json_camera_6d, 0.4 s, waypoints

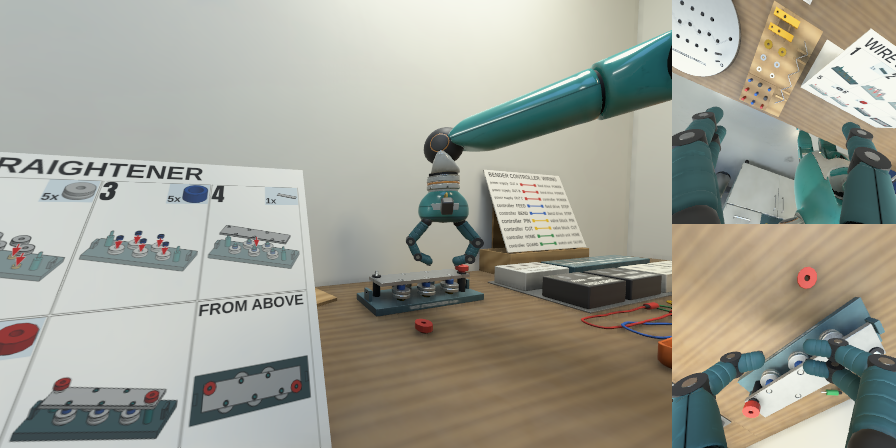R 213 82 451, 1 100 4, -96 0 30, 37, tips 0 -28 130, 12 26 131, -12 27 131. L -464 -174 1, 0 100 3, 75 -2 66, 126, tips 0 75 145, 12 -74 147, -12 -74 147. Base. Head -41 2. Camera 203, 0 -100 -4
{"right": {"position": [0.213, 0.082, 0.451], "rotation": [-0.295, 0.044, -0.954, -0.955, -0.004, 0.295], "gripper": 0.037, "thumb": [0.000, -0.028, 0.130], "index": [0.012, 0.026, 0.131], "middle": [-0.012, 0.027, 0.131]}, "left": {"position": [-0.464, -0.174, 0.001], "rotation": [-0.662, -0.026, 0.749, 0.750, -0.024, 0.661], "gripper": 0.126, "thumb": [0.000, 0.075, 0.145], "index": [0.012, -0.074, 0.147], "middle": [-0.012, -0.074, 0.147]}, "base": [0.000, 0.000, 0.000], "head": [-0.721, 0.037]}

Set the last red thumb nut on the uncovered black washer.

{"right": {"position": [0.184, 0.087, 0.419], "rotation": [0.552, 0.029, -0.833, -0.834, 0.019, -0.552], "gripper": 0.038, "thumb": [0.000, -0.028, 0.129], "index": [0.012, 0.027, 0.131], "middle": [-0.012, 0.027, 0.131]}, "left": {"position": [-0.464, -0.174, 0.001], "rotation": [-0.661, -0.028, 0.750, 0.750, -0.025, 0.661], "gripper": 0.126, "thumb": [0.000, 0.075, 0.145], "index": [0.012, -0.074, 0.147], "middle": [-0.012, -0.074, 0.147]}, "base": [0.000, 0.000, 0.000], "head": [-0.720, 0.037]}
